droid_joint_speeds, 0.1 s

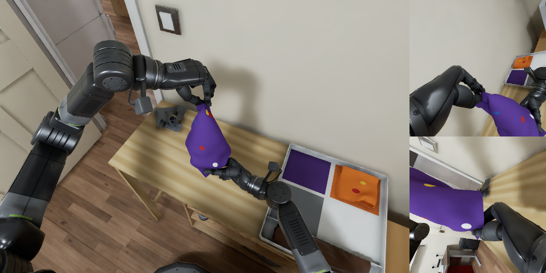R joints 49 28 -62 80 135 -43 22, 465 51 974, -52 85 8, 80 51 -30, 0, tips 14 41 126, 24 51 126, 6 49 126, -10 42 56, -22 41 51. L joints 83 35 -44 104 69 -77 21, 520 76 1221, 28 -24 -93, -71 60 -37, 0, tips 15 -37 125, 24 -48 125, 7 -50 125, -10 -43 56, -22 -42 51. Torso joints 311. Base. Camera 182 -123 1613, 50 31 -81, 47 -88 -5

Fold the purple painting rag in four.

[0.25, 0.40, -0.25, 0.32, 0.01, 0.20, -0.06, 1.00, 0.000, 0.000, 0.000, 0.000, 0.000, 0.000, 0.000, 0.000, 0.000, 0.000, 0.000, 0.000, 0.000, 0.000, 0.000, -0.20, 0.16, 0.09, 0.00, 0.17, 0.08, -0.07, 1.00, 0.000, 0.000, 0.000, 0.000, 0.000, 0.000, 0.000, 0.000, 0.000, 0.000, 0.000, 0.000, 0.000, 0.000, 0.000, 0.019, 0.000, 0.000, 0.00]
